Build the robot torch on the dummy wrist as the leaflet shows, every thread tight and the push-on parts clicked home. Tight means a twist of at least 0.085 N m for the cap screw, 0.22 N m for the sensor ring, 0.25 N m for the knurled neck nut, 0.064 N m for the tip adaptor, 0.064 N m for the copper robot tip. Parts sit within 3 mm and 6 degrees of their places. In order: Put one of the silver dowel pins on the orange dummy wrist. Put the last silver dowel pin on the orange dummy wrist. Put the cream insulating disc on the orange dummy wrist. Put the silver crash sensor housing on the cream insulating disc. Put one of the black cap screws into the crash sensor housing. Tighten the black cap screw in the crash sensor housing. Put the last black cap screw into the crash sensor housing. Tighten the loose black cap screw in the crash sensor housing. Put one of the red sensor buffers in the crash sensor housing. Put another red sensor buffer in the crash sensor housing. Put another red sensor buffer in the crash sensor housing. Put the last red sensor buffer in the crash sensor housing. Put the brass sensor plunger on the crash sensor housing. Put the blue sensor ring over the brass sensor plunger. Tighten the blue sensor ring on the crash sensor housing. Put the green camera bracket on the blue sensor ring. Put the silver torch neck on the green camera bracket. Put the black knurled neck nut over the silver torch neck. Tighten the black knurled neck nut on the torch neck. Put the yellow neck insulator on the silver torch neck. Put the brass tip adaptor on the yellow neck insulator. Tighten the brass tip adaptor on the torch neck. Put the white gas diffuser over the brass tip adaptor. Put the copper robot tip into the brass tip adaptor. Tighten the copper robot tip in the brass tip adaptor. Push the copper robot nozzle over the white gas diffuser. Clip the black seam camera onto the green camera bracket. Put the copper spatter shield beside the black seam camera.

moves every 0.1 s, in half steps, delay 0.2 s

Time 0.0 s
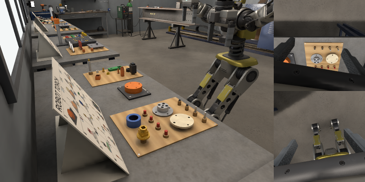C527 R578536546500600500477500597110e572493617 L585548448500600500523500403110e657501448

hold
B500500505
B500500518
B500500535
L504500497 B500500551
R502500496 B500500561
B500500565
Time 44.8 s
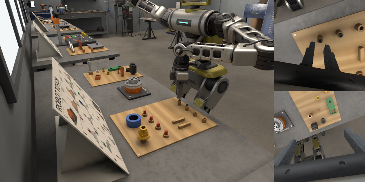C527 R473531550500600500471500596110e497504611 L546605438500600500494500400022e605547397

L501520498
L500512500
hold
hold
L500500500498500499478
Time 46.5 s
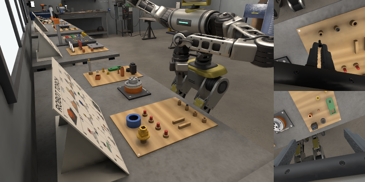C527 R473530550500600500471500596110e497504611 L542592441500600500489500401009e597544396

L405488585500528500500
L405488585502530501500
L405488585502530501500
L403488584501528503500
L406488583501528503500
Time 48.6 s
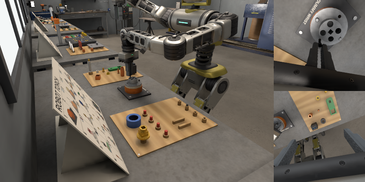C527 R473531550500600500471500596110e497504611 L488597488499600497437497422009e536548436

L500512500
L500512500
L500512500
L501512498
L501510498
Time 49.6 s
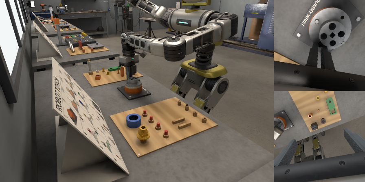C527 R473530550500600500471500596110e497504611 L488602488499600497437497422009e537550436

hold
L502502501504536497500
L503502504506574497500
L503502504504588497500
L504502502501588498500
L504502502501590498500
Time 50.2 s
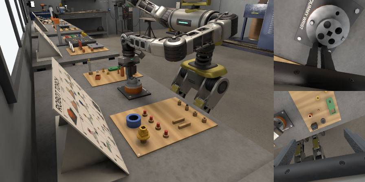C527 R473530550500600500471500596110e497504611 L489602488500600499414499449009e537549435

L504502500500584500500
L504502502500552500500
L502502501500510500510e498492499
L499500502500456500505
L495500502501414498500
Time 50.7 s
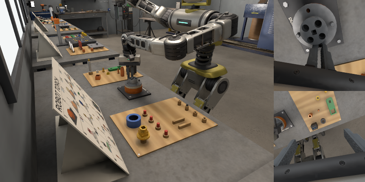C527 R473531550500600500471500596110e497504611 L489602488500600499401500511009e537548435

L491498500500396500500
L494500499500392500500
L495500497500390500500
L496500495500398500500e503506499
L497500496500438500500
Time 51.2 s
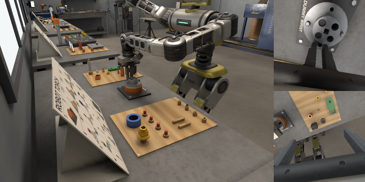C527 R473530550500600500471500596110e497504611 L488602488500600500426500433014e537551436

L499500497500486500486
L502500501500546500500
L504500505500592500500
L504500505500612500500
L507500504500616500500
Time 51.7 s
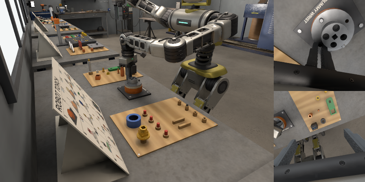C527 R473531550500600500471500596110e497504611 L488602488500600500435500424009e537550436

L508500502500616500500e498482495
L507500499500606500500
L504500500502566501500
L500500500500516500510
L497500501500456500505
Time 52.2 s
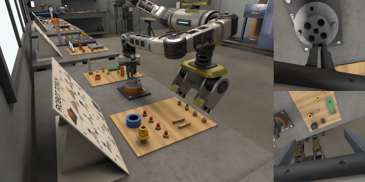C527 R473530550500600500471500596110e497504611 L490602489500600500401500515009e537547435

L496500500500408500500
L494500499500388500500
L493500496500384500500
L493500496500384500500e502508501
L496500495500394500500e502506501
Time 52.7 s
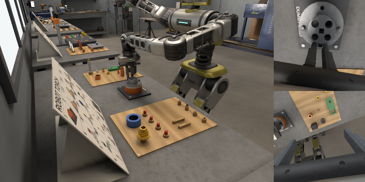C527 R473531550500600500471500596110e497504611 L489602489500600500412500453014e537550436

L497500496500434500500
L500500500500484500486
L501500503500544500500
L504500505500592500500
L504500505500612500500
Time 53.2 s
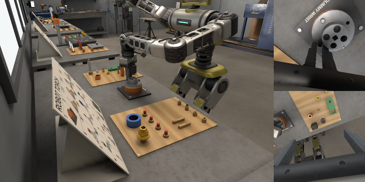C527 R473531550500600500471500596110e497504611 L488602488500600500450500413009e537551436

L507500504500616500500
L508500502500616500500e499482493
L506500501500608500500
L504500500500566500500
L502500501500514500510
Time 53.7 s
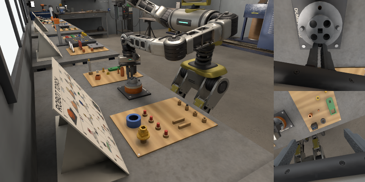C527 R473531550500600500471500596110e497504611 L489602489500600500400500500008e537547435

L497500501500456500506
L496500500500408500500
L494500499500388500500
L494500499500386500500e501508503
L493500496500384500500
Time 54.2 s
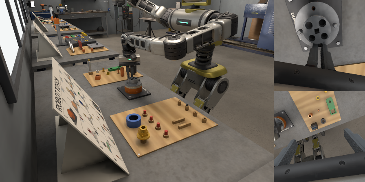C527 R473531550500600500471500596110e497504611 L489602489500600499404500473008e537549436

L494500494500392500500
L497500496500434500500
L501500498500484500486
L502500501500544500500
L504500505500592500500
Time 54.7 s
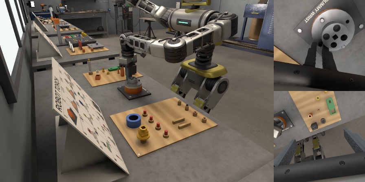C527 R473530550500600500471500596110e497504611 L488602488500600500455500411009e537551436

L507500504500612500500e498482495
L507500504500616500500
L508500502500616500500
L507500499500606500500
L504500500500566500500
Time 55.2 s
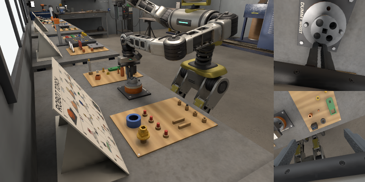C527 R473530550500600500471500596110e497504611 L489602489500600500402500479009e537548435

L501500498500516500510
L498500499500456500505
L494500499500408500500e498502504
L493500501500388500500
L494500499500384500500
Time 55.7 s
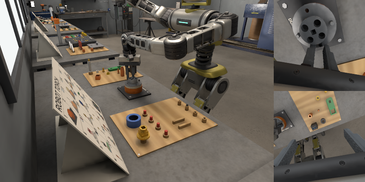C527 R473531550500600500471500596110e497504611 L489602489500600500400500495014e537548435

L495500497500384500500
L494500494500394500500
L497500496500434500500
L498500499500484500486
L501500503500544500500
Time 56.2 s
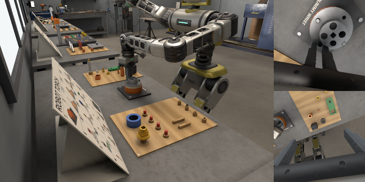C527 R473530550500600500471500596110e497504611 L488602488500600500452500412014e537551436

L504500505500592500500
L504500505500612500500e498482495
L507500504500616500500
L508500502500616500500
L506500501500606500500
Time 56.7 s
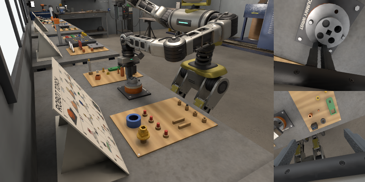C527 R473531550500600500471500596110e497504611 L489602489500600500409500458009e537549435

L504500500500566500500
L503500499500524500500
hold
L500500500
hold
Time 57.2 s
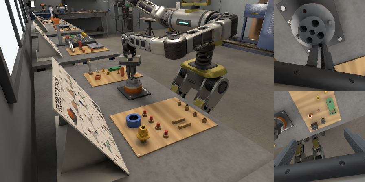C527 R473531550500600500471500596110e497504611 L490602489500600499402500519009e537548435

hold
L497500501502452501510
L494500499500402500505e501506503
L494500499500386500500
L494500499500386500500
L493500496500384500500
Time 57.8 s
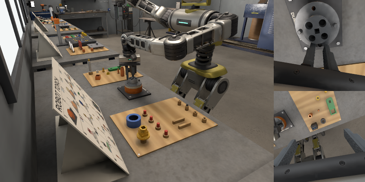C527 R473530550500600500471500596110e497504611 L489602489500600499404500473014e537549435

L494500494500392500500e502506501
L497500496500434500500
L501500498500484500486
L503502504500544500500
L503500504500592500500
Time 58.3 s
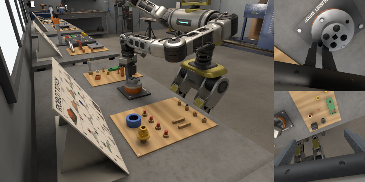C527 R473530550500600500471500596110e497504611 L488602488500600500455500411011e537551436

L504500505500614500500
L507500504500616500500
L508500502500614500500
L506500501500606500500e499482493
L504500500500568500500
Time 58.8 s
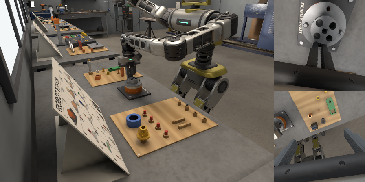C527 R473531550500600500471500596110e497504611 L489602489500600500402500479009e537549435

L502500501500516500510
L497500501500456500506
L494500499500408500500
L492500498500388500500
L495502497500384500500
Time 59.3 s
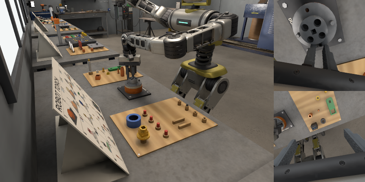C527 R473530550500600500471500596110e497504611 L489602489500600500400500495015e537548435

L495500497500384500500
L494500494500392500500e502506501
L497500496500434500500
L499500497500486500486
L501500503500546500500
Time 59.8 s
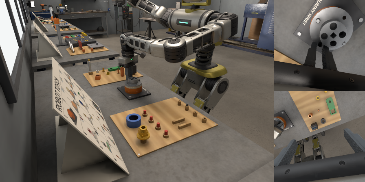C527 R473530550500600500471500596110e497504611 L488603488500600500453500412015e537551436

L503500504500592500500
L504500505500612500500
L505500503500614500500
L506500501501614503500
L506500501502608501500e500484491
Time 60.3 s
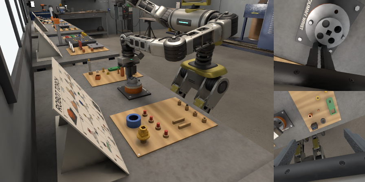C527 R473531550500600500471500596110e497504611 L489603489501600500409500458008e537549436

L504500500500568500500
L502500501500516500510
L497500501500454500506
L496500500500408500500
L492500498500388500500
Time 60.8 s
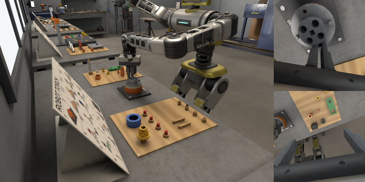C527 R473531550500600500471500596110e497504611 L490603489500600500401500513018e537547435

L493502496499384497500
L495500497500384500500e500508504
L496500495500394500500
L497500496500434500500
L500500500500484500486
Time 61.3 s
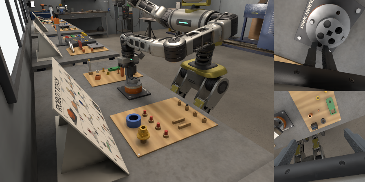C527 R473530550500600500471500596110e497504611 L488603488500600500439500420014e537551436

L503500504500544500500
L504500505500592500500
L504500505500612500500
L507500504500616500500e498482495
L508500502499616502500
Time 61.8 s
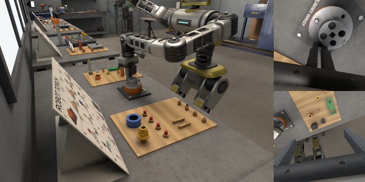C527 R473531550500600500471500596110e497504611 L488603488500600500421500439009e537550436

L506500501500608500500
L504500500500566500500
L502500501500514500510
L497500501500456500505
L496500500500408500500
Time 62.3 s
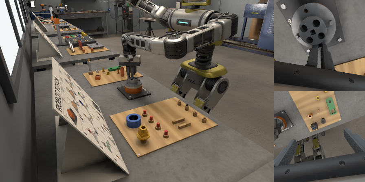C527 R473531550500600500471500596110e497504611 L490603489500600500402500518009e537547435

L492500498500388500500e500508504
L493500496501386498500e501508503
L493498496500384500500e501510503
L496500495500392500500e502510501
L497502496500434500500
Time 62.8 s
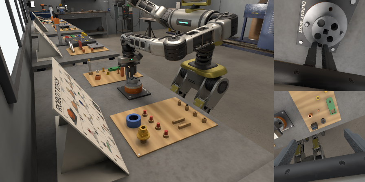C527 R473531550500600500471500596110e497504611 L488603488500600500424500435014e537550436

L499500497500484500486
L503500504500544500500
L503500504500592500500
L504500505500612500500
L507500504499616502500
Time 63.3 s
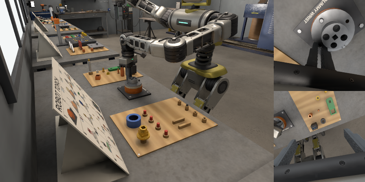C527 R473530550500600500471500596110e497504611 L488603488500600500435500424009e537550436

L508500502499616502500
L506500501500608500500e498482495
L504500500500566500500
L502500501500514500510
L497500501500456500505
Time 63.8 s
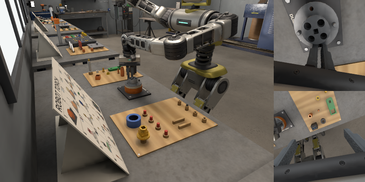C527 R473531550500600500471500596110e497504611 L490603489500600500401500515009e537547434

L494500499500408500500
L492498498500388500500
L495500497501386498500
L496500495500384500500e501510503
L494500494500392500500
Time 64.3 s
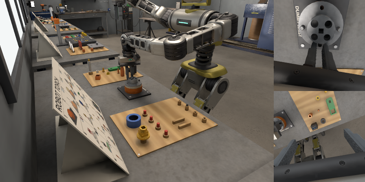C527 R473530550500600500471500596110e497504611 L488603489500600500412500453014e537550436

L496500498500434500500
L500502500500484500486
L502500501500544500500
L504500505500592500500
L505500503500612500500
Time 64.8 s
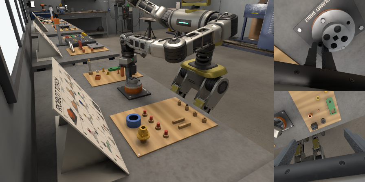C527 R473530550500600500471500596110e497504611 L488603488500600500450500413009e537551436

L507500504500616500500e498480495
L508500502500616500500
L507500499500608500500
L504500500500566500500
L503500499500524500500
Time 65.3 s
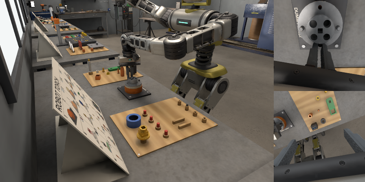C527 R473530550500600500471500596110e497504611 L489603489500600500400500500009e537547435

hold
L500500500
hold
hold
L497500501500450500510
L494500499500402500505
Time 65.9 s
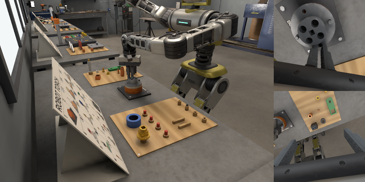C527 R473531550500600500471500596110e497504611 L490603489500600500402500520009e537547435

L492500498500386500500
L495500497500386500500e501508503
L495500497500384500500
L494500494500392500500
L497500496500434500500
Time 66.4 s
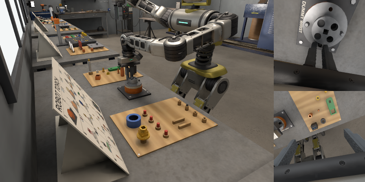C527 R473530550500600500471500596110e497504611 L488603488500600500424500435014e537550436

L500500500500484500486
L503500504500544500500
L504500505500592500500e496484498
L504500505500612500500
L507500504500616500500
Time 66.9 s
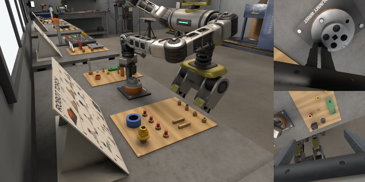C527 R473531550500600500471500596110e497504611 L488603488500600500436500424009e537550436

L508500502500616500500
L506500501500608500500
L504500500500566500500
L502500501500516500510
L497500501500456500506e500500500
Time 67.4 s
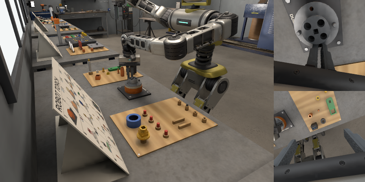C527 R473531550500600500471500596110e497504611 L490603489500600500401500515008e537548435

L496500500500408500500
L492500498500388500500
L493500496500384500500
L493500496500384500500e501506503
L496500495500392500500
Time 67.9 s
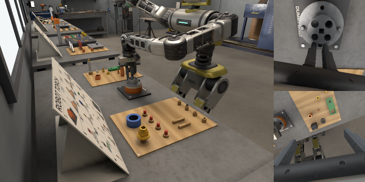C527 R473530550500600500471500596110e497504611 L488603489500600500412500453014e537550435

L497500496500434500500
L501502498500486500486
L501500503500544500500
L504500505500592500500
L504500505500612500500
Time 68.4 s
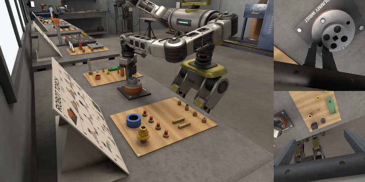C527 R473531550500600500471500596110e497504611 L488603488500600500450500413009e537551436

L505500503500614500500
L506500501500616500500e498482495
L506500501499608502500
L504500500499566502500
L502500501500516500510
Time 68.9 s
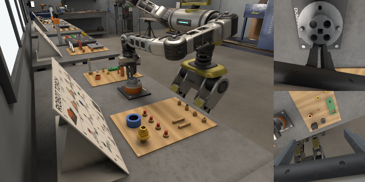C527 R473530550500600500471500596110e497504611 L489603489500600500400500500008e537547435

L497500501500456500506
L494500499500408500500
L494500499500388500500
L495500497501384498500e501510503
L493500496500384500500
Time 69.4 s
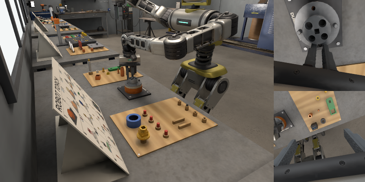C527 R473531550500600500471500596110e497504611 L489603489500600500404500473014e537549435

L494500494500392500500
L499500497500434500500
L500500500500486500486
L501500503500546500500
L504500505500592500500e496484498
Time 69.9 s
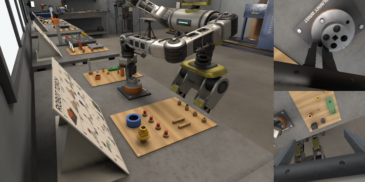C527 R473530550500600500471500596110e497504611 L488603488500600500455500411014e537551436

L504500505500612500500
L505500503500614500500
L506500501500614500500
L506500501500608500500
L504500500500568500500
